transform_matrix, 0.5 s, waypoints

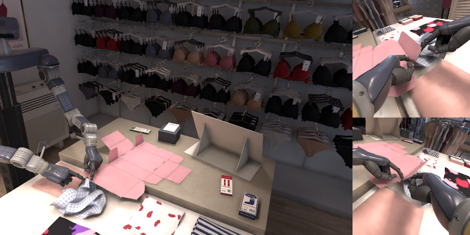R 619 -149 23, 3 47 -88, 97 21 14, 0, tips 33 78 94, 28 110 122, 5 40 64, -10 37 59, -22 37 55. L 622 -51 0, -3 -45 -89, -97 22 -7, 0, tips 33 -78 95, 28 -110 121, 5 -40 64, -10 -37 59, -22 -37 55. Base. Camera 1460 -783 820, -40 82 -41, 88 46 7
right matrix: -0.252 0.967 0.028 0.619 0.860 0.210 0.466 -0.149 0.445 0.142 -0.884 0.023; gripper: 0.000; thumb: 0.033 0.078 0.094; index: 0.028 0.110 0.122; middle: 0.005 0.040 0.064; ring: -0.010 0.037 0.059; little: -0.022 0.037 0.055
left matrix: -0.226 -0.974 -0.034 0.622 -0.864 0.216 -0.454 -0.051 0.450 -0.073 -0.890 0.000; gripper: 0.000; thumb: 0.033 -0.078 0.095; index: 0.028 -0.110 0.121; middle: 0.005 -0.040 0.064; ring: -0.010 -0.037 0.059; little: -0.022 -0.037 0.055
base: 0.000 0.000 0.000

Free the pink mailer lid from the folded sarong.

right matrix: -0.251 0.967 0.037 0.621 0.878 0.212 0.430 -0.121 0.408 0.140 -0.902 0.031; index: 0.029 0.110 0.121; ring: -0.010 0.038 0.060; little: -0.021 0.037 0.055
left matrix: -0.226 -0.973 -0.037 0.622 -0.864 0.218 -0.454 -0.051 0.450 -0.071 -0.890 -0.001; thumb: 0.033 -0.079 0.095; index: 0.029 -0.110 0.122
